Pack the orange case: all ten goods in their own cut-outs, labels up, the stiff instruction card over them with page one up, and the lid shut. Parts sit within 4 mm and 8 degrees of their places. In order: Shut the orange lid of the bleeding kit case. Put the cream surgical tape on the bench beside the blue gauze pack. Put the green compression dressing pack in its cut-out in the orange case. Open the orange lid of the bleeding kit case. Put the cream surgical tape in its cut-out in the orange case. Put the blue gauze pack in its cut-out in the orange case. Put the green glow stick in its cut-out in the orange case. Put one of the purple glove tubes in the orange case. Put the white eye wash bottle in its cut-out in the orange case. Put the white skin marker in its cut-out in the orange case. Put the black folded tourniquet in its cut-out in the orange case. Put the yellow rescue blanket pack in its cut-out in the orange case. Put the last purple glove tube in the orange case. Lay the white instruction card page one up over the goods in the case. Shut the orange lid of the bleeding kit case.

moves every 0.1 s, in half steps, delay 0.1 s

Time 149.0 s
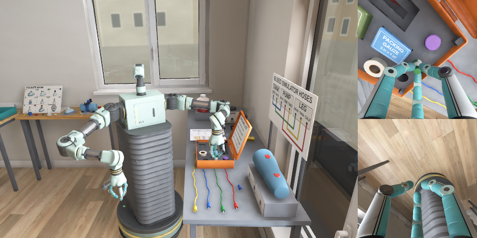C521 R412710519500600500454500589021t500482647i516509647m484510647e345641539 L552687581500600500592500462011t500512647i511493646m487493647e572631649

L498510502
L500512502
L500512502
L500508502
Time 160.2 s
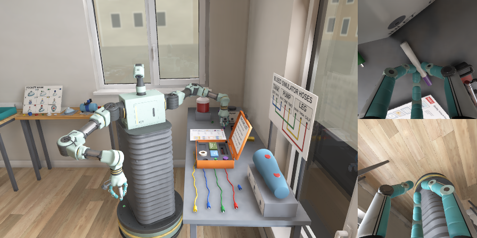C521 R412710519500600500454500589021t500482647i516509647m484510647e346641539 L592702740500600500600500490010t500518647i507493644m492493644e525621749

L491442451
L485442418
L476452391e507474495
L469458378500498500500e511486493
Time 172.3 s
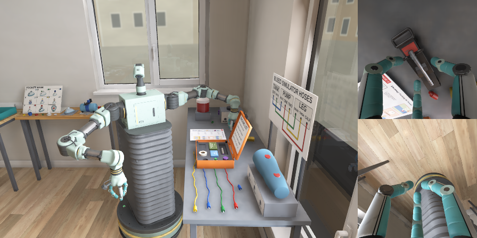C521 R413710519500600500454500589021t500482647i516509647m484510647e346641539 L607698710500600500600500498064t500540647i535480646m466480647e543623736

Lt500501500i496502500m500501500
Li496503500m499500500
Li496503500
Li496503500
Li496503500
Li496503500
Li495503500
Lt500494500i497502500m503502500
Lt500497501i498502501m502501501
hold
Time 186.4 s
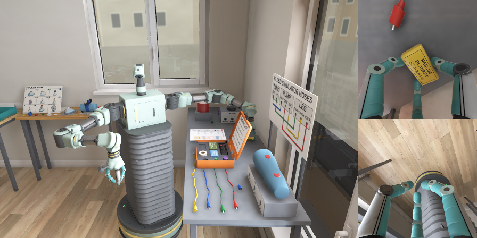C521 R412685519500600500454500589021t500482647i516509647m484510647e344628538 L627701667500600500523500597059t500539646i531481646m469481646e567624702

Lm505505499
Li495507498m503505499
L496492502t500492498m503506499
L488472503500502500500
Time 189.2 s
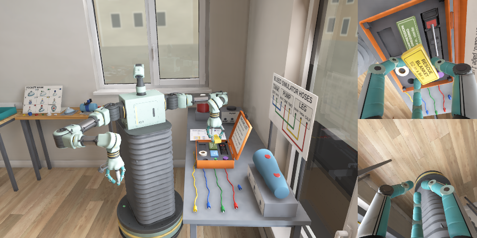C521 R412685518500600500454500589021t500482647i516509647m484510647e344628538 L552670610500600500598500517057t500540646i531482646m470483646e574622676

hold
L500498502
hold
hold
hold
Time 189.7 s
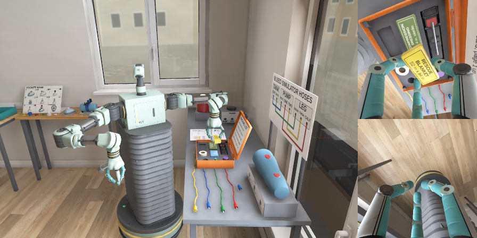C521 R412685519500600500454500589021t500482647i516509647m484510647e344628538 L552671610500600500598500517057t500540646i531482646m470483646e574622676

L500498502
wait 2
L500498502 B498502502
B490507507
B479515516
B468522524
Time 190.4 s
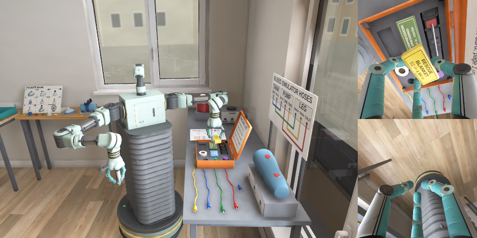C521 R414686520500600501453499588021t500482647i516509647m484510647e347628541 L553671613500600500598500519057t500540646i531482646m470483646e574622685

B460528531
B452533536
B447536539
B445537541
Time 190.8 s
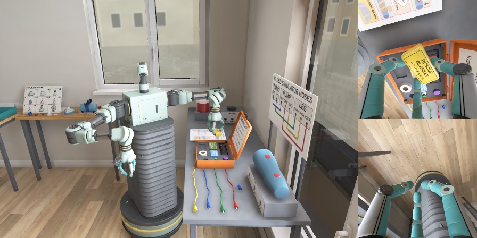C521 R429685542500600500445500584021t500482647i516509647m484510647e361628556 L559671648500600500596500528057t500540646i531482646m470483646e572622722

B447537541
B450535538
B455531534
B462526529
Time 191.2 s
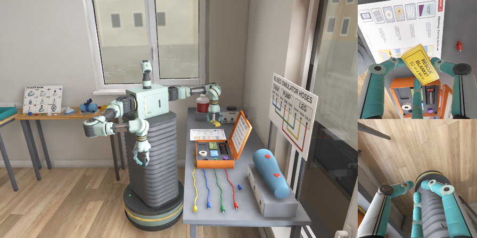C521 R446685572500600500435500576021t500482647i516509647m484510647e375628574 L562671693500600499592500539057t500540646i531482646m470483646e567622762

B472520522
L496496496502500500500 B483512513
hold
hold
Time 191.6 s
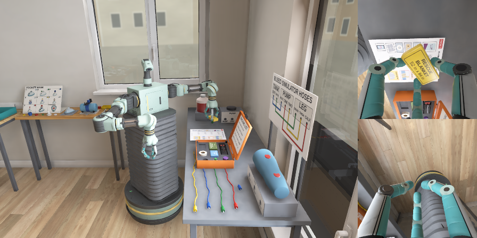C521 R451685583500600500432500573021t500482647i516509647m484510647e380628582 L561671709500600500590500543057t500540646i531482646m470483646e564622777

hold
hold
hold
hold
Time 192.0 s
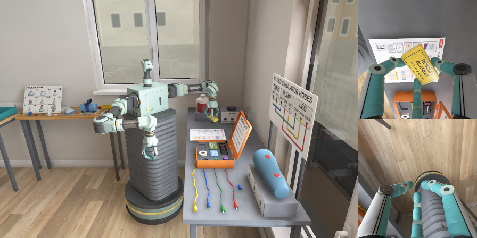C521 R451685581500600500432500573021t500482647i516509647m484510647e380628582 L561671708500600500590500543057t500540646i531482646m470483646e564622777

hold
hold
hold
hold
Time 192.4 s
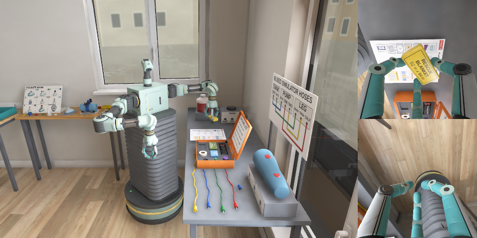C521 R451685582500600500432500573021t500482647i516509647m484510647e380628582 L561671708500600500590500543057t500540646i531482646m470483646e564622777

hold
L490492481500504500500
L481490458500508500500
L468498422500514500500
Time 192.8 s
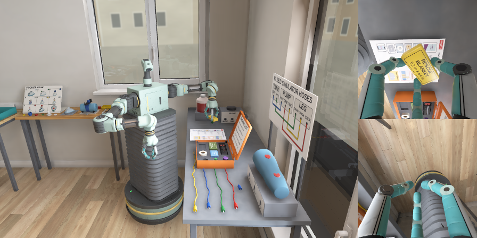C521 R451685582500600500432500573021t500482647i516509647m484510647e380628582 L560670705500600500591500542057t500540646i531482646m470483646e565622774

L459512397500516500500
L453518380500520500500
L452518372498522500500
L452514370498522500500
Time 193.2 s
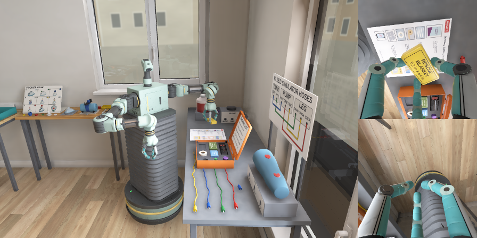C521 R451685582500600500432500573021t500482647i516509647m484510647e380628582 L555672689500600501594500533057t500540646i531482646m470483646e569623754

L450512370498522500500
L448508369500522500500
L448506369498524500500
L450504370498524500500
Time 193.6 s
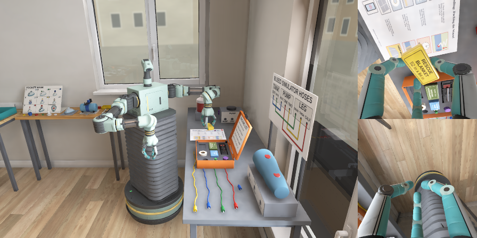C521 R451685582500600500432500573021t500482647i516509647m484510647e380628582 L547675667500600501598500521057t500540646i531482646m470483646e569624730

L452506372498522500500
L452510374498522500500
L451516376498522498500
L453528384498522498500
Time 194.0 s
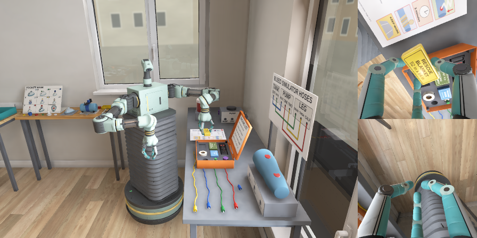C521 R451685582500600500432500573021t500482647i516509647m484510647e380628582 L538677643500600500600500506057t500540646i531482646m470483646e562624708

L455540396498522500500
L464546426498516500500
L477544455498510500500
L490530481
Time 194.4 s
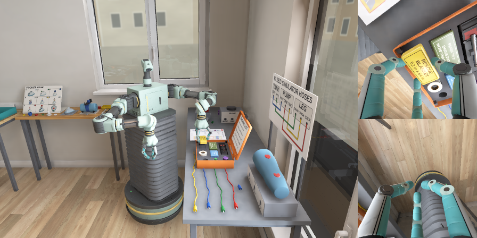C521 R450685581500600500432500573021t500482647i516509647m484510647e380628582 L532684628500600500600500496057t500540646i531482646m470483646e555628695

L496514496498502500500
hold
hold
L500498502
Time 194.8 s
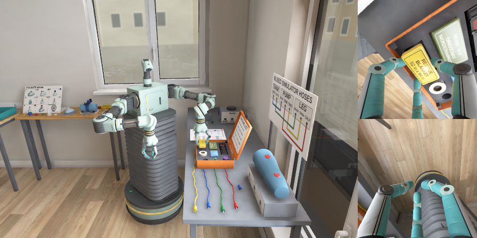C521 R451685582500600500432500573021t500482647i516509647m484510647e380628582 L531686627500600500600500495057t500540646i531482646m470483646e554629694

hold
L502500502
L502504502500502500500
L504508502
L504510502
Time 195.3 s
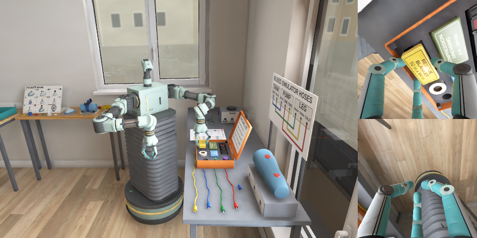C521 R451685581500600500432500573021t500482647i516509647m484510647e380628582 L532687627500600500600500495057t500540646i531482646m470483646e554630694

L502512502
L502512502
L500512502
L500510504
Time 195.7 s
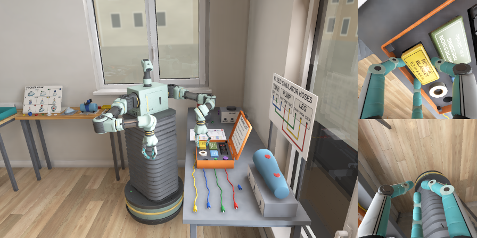C521 R451685581500600500432500573021t500482647i516509647m484510647e380628582 L532690627500600500600500494057t500540646i531482646m470483646e554631694

hold
hold
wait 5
L500496504
hold
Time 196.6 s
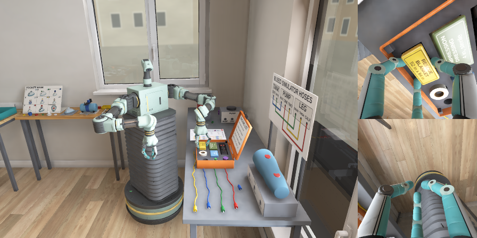C521 R451685581500600500432500573021t500482647i516509647m484510647e380628582 L532691627500600500600500495057t500540646i531482646m470483646e554632694

hold
Lt500506500i504498500m496498500
hold
Lt500507500
Lt500503500i504497500m496498500
Lt500499500i504498500m496497500
